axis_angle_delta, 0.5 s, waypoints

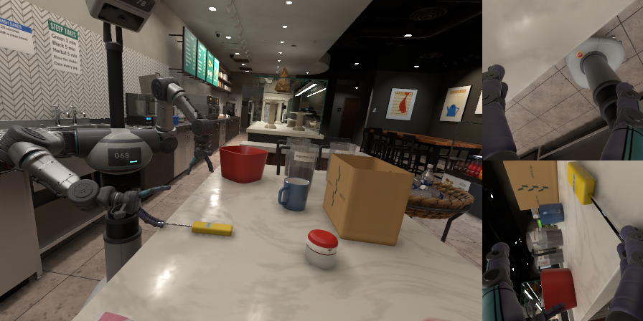R 493 11 927, 44 88 -16, -7 -14 -99, 83, tips 0 -50 96, 8 49 96, -8 49 97. L 262 235 931, 0 0 -100, 0 -100 0, 83, tips 0 50 96, 8 -49 97, -8 -49 97. Camera 1007 -164 1176, -76 61 -22, 61 79 8

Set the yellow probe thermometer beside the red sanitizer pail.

right position: -3.1 1.1 -0.1; rotation: 0.00 0.03 1.00 17.4; thumb: 0.0 0.1 0.0; index: 0.0 -0.3 0.2; middle: 0.0 0.2 -0.1
left position: 0.0 0.0 0.0
